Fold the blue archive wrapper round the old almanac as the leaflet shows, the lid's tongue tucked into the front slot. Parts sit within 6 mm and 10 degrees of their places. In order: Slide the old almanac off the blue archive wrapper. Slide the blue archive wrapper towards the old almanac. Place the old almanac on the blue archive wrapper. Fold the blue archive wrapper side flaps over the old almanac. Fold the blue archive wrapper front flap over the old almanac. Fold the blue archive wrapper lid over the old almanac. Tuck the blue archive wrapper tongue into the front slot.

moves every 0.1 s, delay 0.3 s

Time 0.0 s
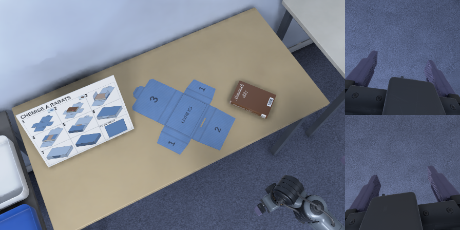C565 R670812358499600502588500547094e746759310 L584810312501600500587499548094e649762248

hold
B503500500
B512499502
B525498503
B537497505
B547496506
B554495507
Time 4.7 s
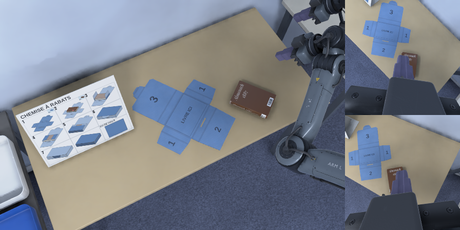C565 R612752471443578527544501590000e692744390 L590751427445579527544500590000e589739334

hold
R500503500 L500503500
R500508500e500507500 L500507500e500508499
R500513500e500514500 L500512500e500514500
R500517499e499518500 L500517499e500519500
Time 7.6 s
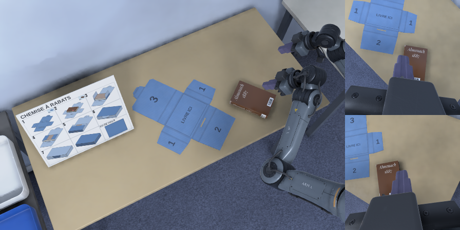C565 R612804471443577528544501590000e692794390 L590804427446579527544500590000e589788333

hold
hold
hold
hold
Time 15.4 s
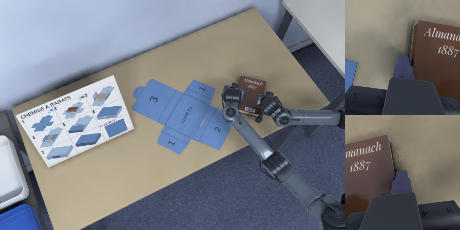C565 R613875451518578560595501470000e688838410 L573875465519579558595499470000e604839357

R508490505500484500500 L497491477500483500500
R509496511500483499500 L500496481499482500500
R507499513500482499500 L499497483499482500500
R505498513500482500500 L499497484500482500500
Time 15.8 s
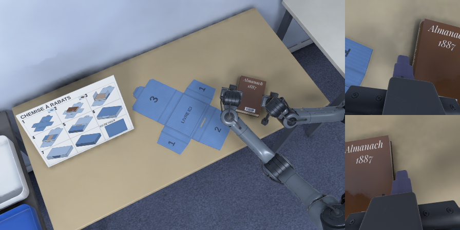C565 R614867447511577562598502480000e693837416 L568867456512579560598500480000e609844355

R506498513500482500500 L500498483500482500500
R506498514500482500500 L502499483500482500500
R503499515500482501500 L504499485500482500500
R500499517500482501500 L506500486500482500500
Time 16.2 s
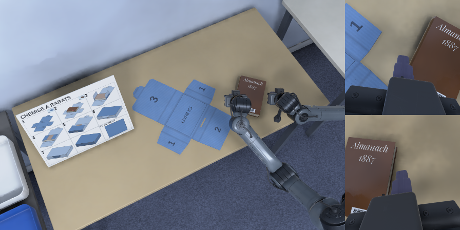C565 R617865452495578563600501507000e704843418 L567865448495579561600500508000e615854347

R498499518500482500500 L507500486500482500500
R497500518501483500500 L508501486500483500500
R497500518501483500500 L508501486500483500500
R498500518500482500500 L509500486500482500500
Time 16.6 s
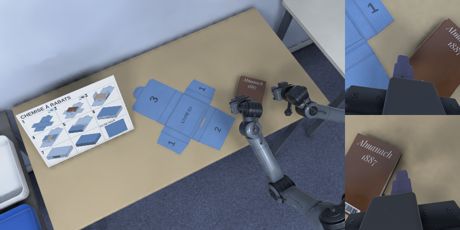C565 R619865459477578558594502535000e711853411 L569864441479579557594499535000e613861337

R497500519500482500500 L509500486500482500500
R496500519501482500500 L510499487500482500500
R493499517501482500500 L513499489500482500500
R491500516500483500500 L516499490500482499500
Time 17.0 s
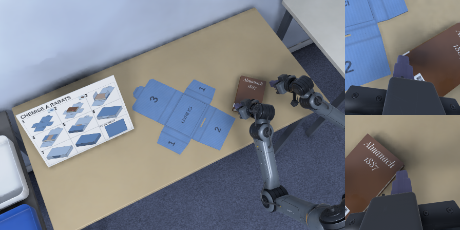C565 R618865467463578550581501558000e707860399 L573865435464579550581499559000e604863328

R490499516500483500500 L516499490500483499500
R489498516500482500500 L517499490500483500500
R490498515500483500500 L517499490500482500500
R490498514500484501500 L516498491499483500500
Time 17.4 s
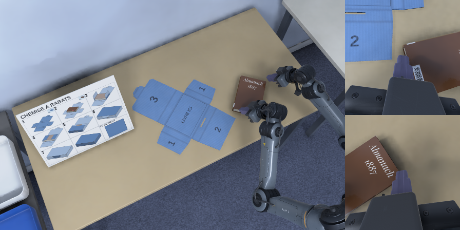C565 R615865475450578538562501578000e696858392 L579864429452579538561499579000e595859327

R493499511500487501500 L513498493499487500500
R495499508501490500500 L510499495500491500500
R497499504 L505500497500495500500
R499500501500499500500
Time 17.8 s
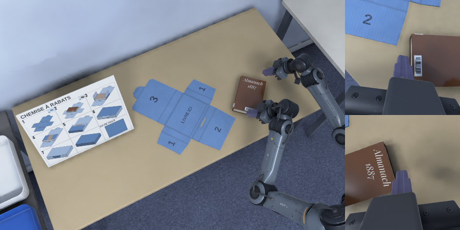C565 R610864482442578524539501592000e686848396 L586864424444579524538499592000e592854332

hold
hold
R493506500500499500500 L496507502500499499500
R486513501500497500500 L491514503500497499500
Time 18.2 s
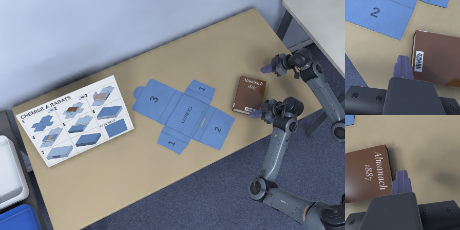C565 R609864484440578519531501595000e684844399 L589864423442579519530499595000e592852334

R480519500500497500500 L486519505500497500500
R477522499500498500500 L484521508500498500500
R481519496 L487519510
R487514494 L492514511500500500500
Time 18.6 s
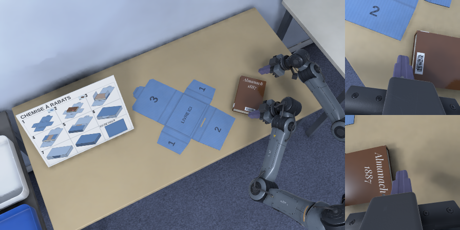C565 R606867484439578517529501596000e684843400 L587867424442579518528499596000e592853334

R492508492 L498508511
R496502491 L502502510
R498501494 L502499507
R499501496 L503498506
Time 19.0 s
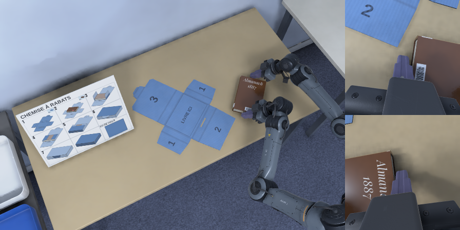C565 R597875483439578516527501596000e683841402 L582875428442579516526499597000e592852334

R505498503499501500500 L506496514501503500500
R514495511499504500500 L510493524501505500500
R524494521499506500500 L515492535501507500500
R530495527499508500500 L519492542502510500500
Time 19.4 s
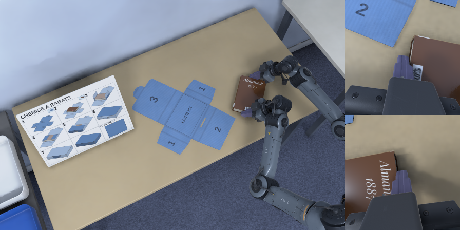C565 R597875482439577518528500596000e684842401 L582875430441579516526500597000e593852336

R532495529499509500500 L521494545502511500500
R533497529499509500500 L521495546501511499500
R533500530499509500500 L522497547501511499500
R533502530499510500500 L523498549502511500500
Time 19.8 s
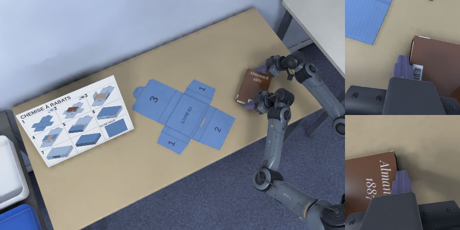C565 R607873492441577524538500592000e687843404 L586874442443579522536500593000e598848344

R533503530500510500500 L523499549502511500500
R531504528500509501500 L523499546502511499500
R524505522499507501500 L519501538501509499500
R516505516499505500500 L514503528501507500500
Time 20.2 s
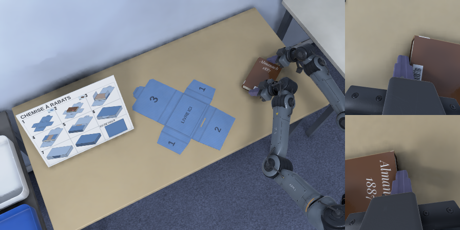C565 R623873507446578533552501585000e692842410 L594874461447580530550501586000e607841356

R511502512 L505500511
R509499509 L498497495
R512492503 L499491487
R514484497 L506484486
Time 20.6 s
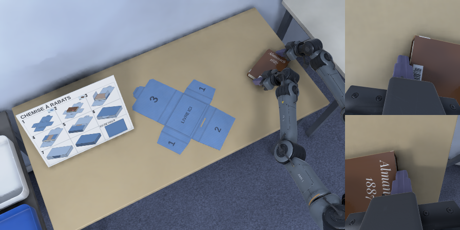C565 R634875518450577539563501578000e697841415 L600875476452580537561501579000e617830367

R516475493 L510473487
R516466494 L508466486
R513462497 L506462488500500500500
R509462499 L502464491
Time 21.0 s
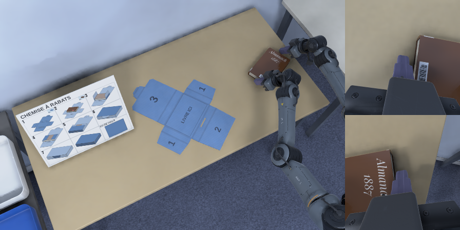C565 R639872520450578539563501578000e698841416 L601871472452579538562499578000e613834363

R505469500 L501470494
R503478499 L501478496
R502489499 L501489497
hold
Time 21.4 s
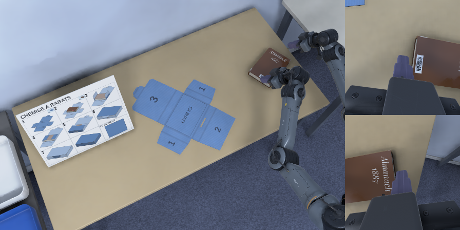C565 R645856518450578539563501578000e697841415 L604856467453579539562499578000e611836361

hold
hold
B500500501
B500500509
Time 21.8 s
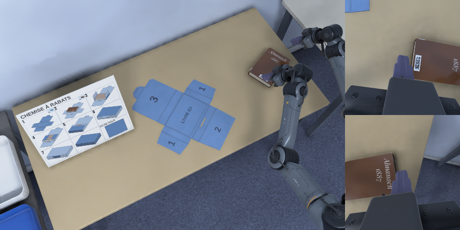C565 R646850518450578539562501578000e697839416 L604850466453579538562499578000e610835362

B500500523
B500500538
B500500552
B500500562
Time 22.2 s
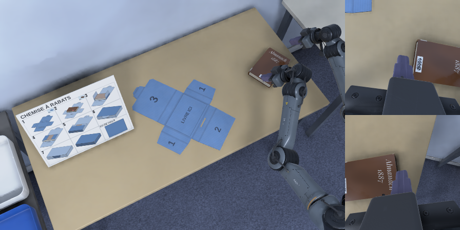C565 R643850517450578538561501579000e696839416 L602850464452579537560499580000e610835361

B500500567
B500500568
L501500500 B500500565
B500500558
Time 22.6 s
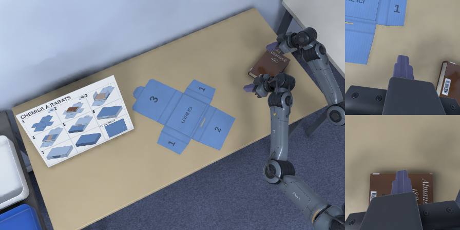C565 R610850506444578529547501588000e681839416 L578850447446579529547499589000e604835348

B500500548
B500500535
B500500519
hold
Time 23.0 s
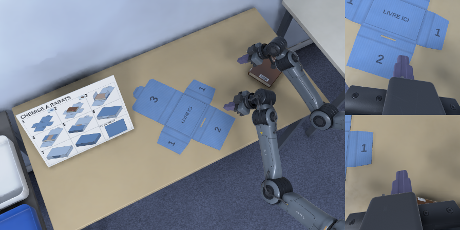C565 R575850487440578518529501596000e662839411 L556850423442579518529499596000e600835330

hold
hold
hold
hold
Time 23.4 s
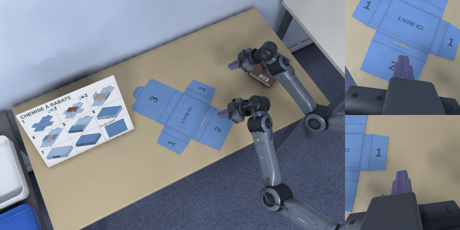C565 R568850481439578515525501597000e656839409 L551850417441579515524499597000e599835324

hold
hold
R491501495500500501500 L490501500501503501500
R480503488501500503500 L478503500501507502500
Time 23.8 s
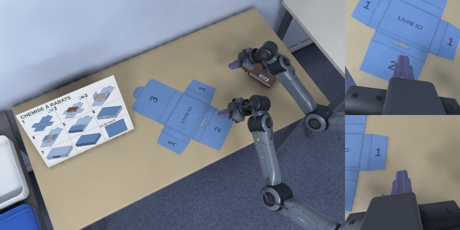C565 R567850481439578515525501597000e656839409 L551850417441579515524499597000e599835324

R471506481501500504500 L468507500501510503500
R467509478501500505500 L462510500502512504500
R465511476502500505500 L458512500503513505500
R463514474502500506500 L456515500503514505500
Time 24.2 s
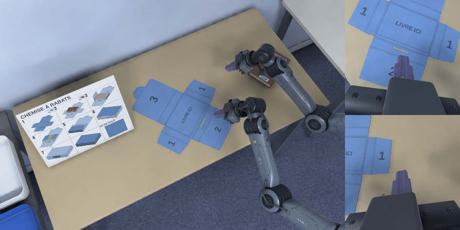C565 R562851477437576515525501597000e655839408 L545851417441578520531499595000e598835323

R462516474501501506500 L457517500503514505500
R463519475501501506500 L458518499503514505500
R467520478502500505500 L461518500503513505500
R472521481501500505500 L465519501503511504500
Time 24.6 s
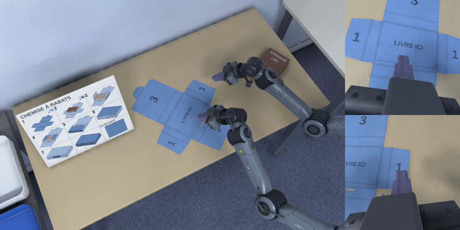C565 R546857466431570517525501597000e653839403 L526857417441573534549499587000e593835317

R477518485501500504500 L473516501502509503500
R483514488501500503500 L480512501502507502500
R491507494 L489507500501504501500
hold
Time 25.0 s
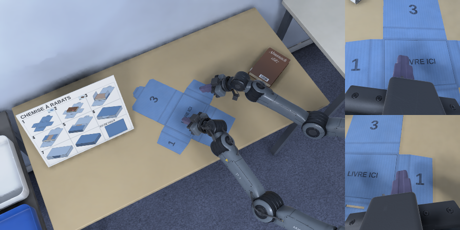C565 R532866457426565518525502597000e650837400 L510865417443568547563499577000e589832314

hold
hold
R503510502 L503510502
R506518504 L506520504
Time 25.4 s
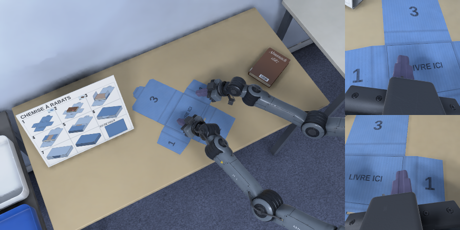C565 R529869454425563519525501597000e648835400 L506867417445566551567499574000e588829315

R507521503 L506523503
R505517501 L504519500
R510510495500501499500 L508511496
R519504488499502498500 L515505491499501500500
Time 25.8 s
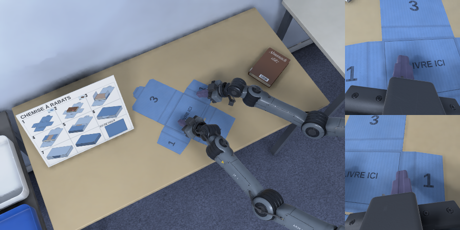C565 R530874455425563519525501597000e649836400 L507873418445567551567499574000e589830316

R531504480498503497500 L525506484498500499500e500524475
R538503476498504496500 L532506480498500498500
R541503473499504496500 L534506480498500497500
R542503474499505496500 L534507480497500497500
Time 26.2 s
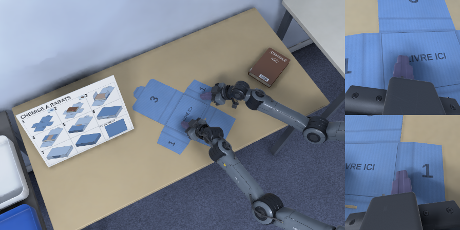C565 R536876453426564520527501596000e653843397 L512876416445566551568500574000e590836313

R542503474498505495500e528526479 L533507480
R540501474498504495500e528522485 L533507481497500498500
R540501474498504496500 L533506481497500497500
R541500476498505496500 L533506482497500497500
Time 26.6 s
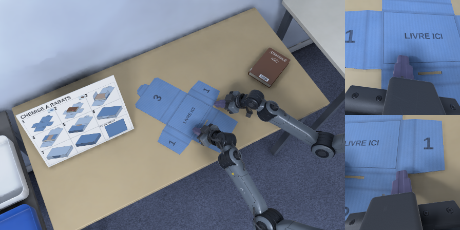C565 R554877443431568524534501594000e665858385 L526876408447569549567499574000e592847301

R540500476498505496500 L534506483497500497500
R539500475498504496500 L534505482497500497500
R540501475498504496500 L535506481497500497500
R541502475498504496500 L535505482
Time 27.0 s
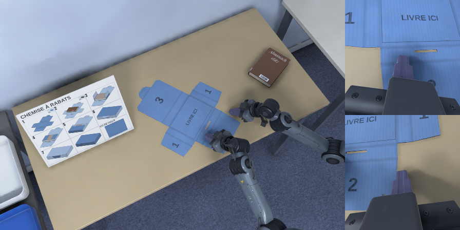C565 R571877432437573527540501591000e679867381 L540876401448571548568500574000e597855293

R540502475498504496500 L534505482497500498500
R538501475498504496500 L532505483497500497500
R531500479498504496500 L527505486
R523501484498503497500 L520504488498500498500
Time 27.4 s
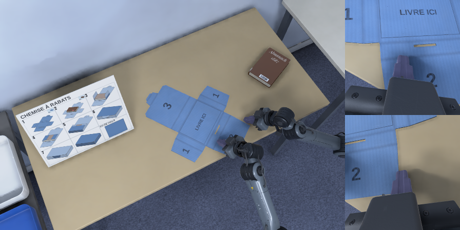C565 R588877422442576529546501589000e695873390 L554876394450573547567499574000e603861286

R512501490 L511504492
L505504496
hold
hold
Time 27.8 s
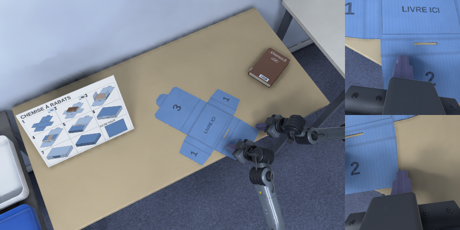C565 R600877415447579531551501586000e706870406 L563876389452575545567499574000e609866282

hold
Re503503493
hold
Re505504489
hold
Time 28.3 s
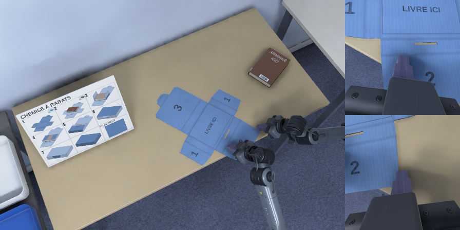C565 R600877414447580530551501586000e706870407 L563876389452575545567499574000e610866282

Re504504490
R497496502 L499500500
R492490505 L495494503
R479490515 L486493509
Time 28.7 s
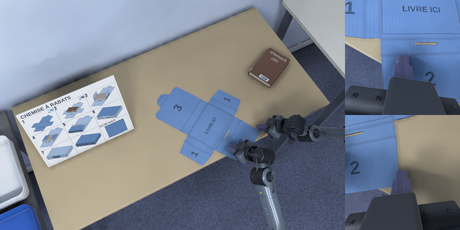C565 R600877414448580530551501586000e708871404 L563876389452575545567499574000e610866282

R465495526 L475496515
R458499532 L468499518
R457500531 L468499519e483484518
R457501531 L470499519
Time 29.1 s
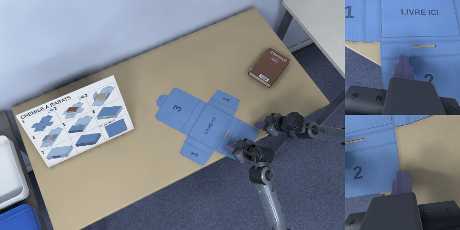C565 R596875417447580530551501586000e703872400 L561875390452576544567499574000e610865286

R457501533 L470499520
R459500532 L470500519
R463499529 L471500517
R472503521 L478504512
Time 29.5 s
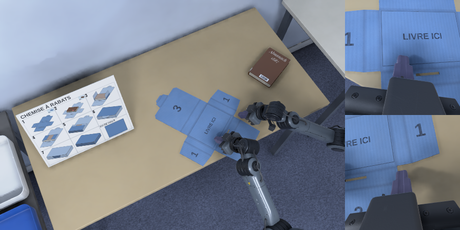C565 R577875430448580530550501586000e685867396 L547874398452576544567500574000e603859294

R485509512 L489510506
R502510502 L502511499
R518505493500501500500 L513506495
R531503486499502499500 L523506493
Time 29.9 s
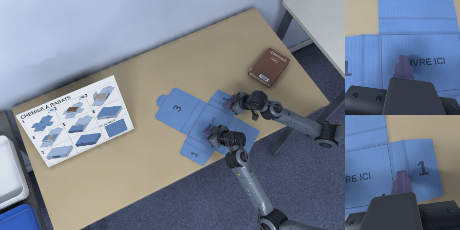C565 R561875442447580530550501586000e670859398 L535875406452576544567499574000e598851302

R540503481499502498500 L530507492498500499500
R542502479499502498500 L533507491498500498500
R542502479499501498500 L533507490
R541503479499501498500 L532506490
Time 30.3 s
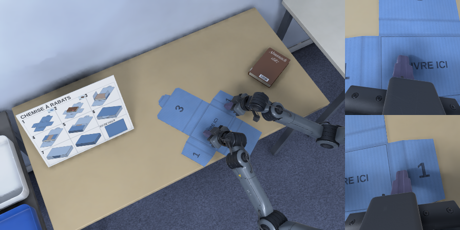C565 R566877440448580530552501586000e675862397 L538876405452575545567499574000e599853299

R542504480499502498500 L532506490498501498500
R543503481498502498500 L533506491
R544503483498502497500 L534506492498500498500
R544503489499502497500 L537506496498500498500
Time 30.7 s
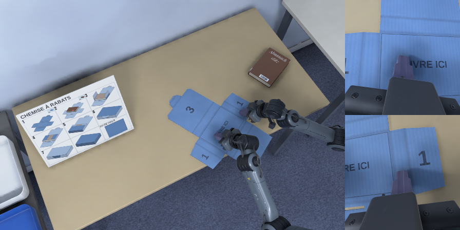C565 R583877432450581531553501585000e690869397 L550876402452576544567499574000e603859295

R545503498498503497500 L540506504498500497500
R545503507498503497500 L543506511498500497500
R544502515498504497500 L544506516498500498500
R542502521498504497500 L544506520498500498500
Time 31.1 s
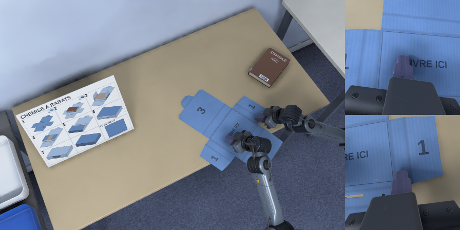C565 R601877425453583531556501583000e706873398 L563876400453577543568500574000e607862292

R539500524498504497500 L543506522498501497500
R539500524498504497500 L542506523498501497500
R541501523499503497500 L542507524498500497500
R537501520499503497500 L538506521
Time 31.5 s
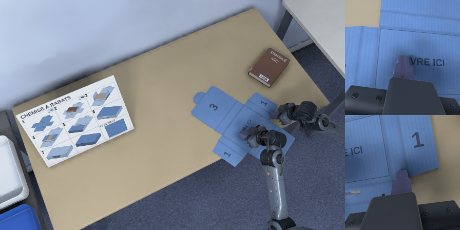C565 R620878431457585530560502580000e717875393 L580876406454578542567500574000e609861298

R529501516499503498500 L532506516
R518501511 L523506511499501498500
R509501505500501499500
L506506501
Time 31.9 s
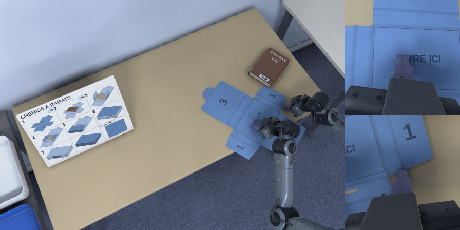C565 R636878441462588530564501577000e721876385 L596876416455580540567500574000e612858308

hold
hold
hold
hold
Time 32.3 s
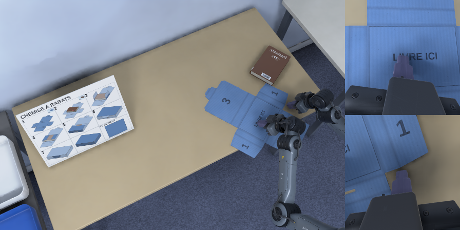C565 R640878444463588530565501576000e721876383 L601876419456581540567500574000e613857311

R503501501
hold
hold
R501500501
R493495505501499500500
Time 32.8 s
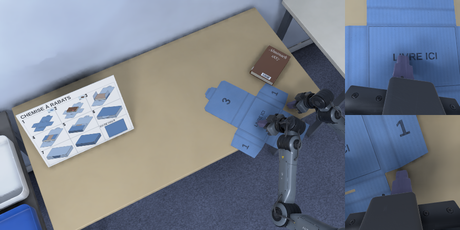C565 R640878444463588530565501576000e721876383 L601876419456581540567500574000e614857311

R482491510501497501500
R470490517501496501500
R460493521501495502500
R456494524502494502500
